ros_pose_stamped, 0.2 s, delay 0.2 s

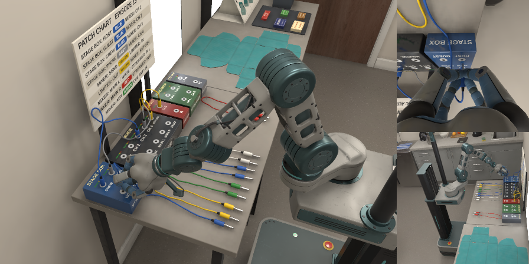R 619 312 958, 71 1 -70, 49 70 52, 7, tips 0 -8 158, 11 0 158, 0 18 156, -19 0 156. Base. Camera 215 845 1758, 24 -69 -68, -94 -35 2
pose: {position: {x: 0.6187, y: 0.3124, z: 0.9583}, orientation: {x: 0.354, y: 0.851, z: 0.156, w: 0.355}}
gripper: {position: 0.0072}
thumb: {thumb_x: 0.0000, thumb_y: -0.0081, thumb_z: 0.1575}
index: {index_x: 0.0106, index_y: 0.0000, index_z: 0.1580}
middle: {middle_x: 0.0000, middle_y: 0.0181, middle_z: 0.1564}
ring: {ring_x: -0.0186, ring_y: 0.0000, ring_z: 0.1563}
base: {forward: 0.0000, left: 0.0000, turn_left: 0.000}

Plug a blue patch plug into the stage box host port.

pose: {position: {x: 0.6202, y: 0.3113, z: 0.9501}, orientation: {x: 0.353, y: 0.852, z: 0.150, w: 0.357}}
gripper: {position: 0.0000}
thumb: {thumb_x: 0.0000, thumb_y: -0.0001, thumb_z: 0.1532}
index: {index_x: -0.0025, index_y: 0.0000, index_z: 0.1503}
middle: {middle_x: 0.0000, middle_y: 0.0085, middle_z: 0.1520}
ring: {ring_x: -0.0088, ring_y: 0.0000, ring_z: 0.1520}
base: {forward: 0.0002, left: 0.0000, turn_left: 0.000}
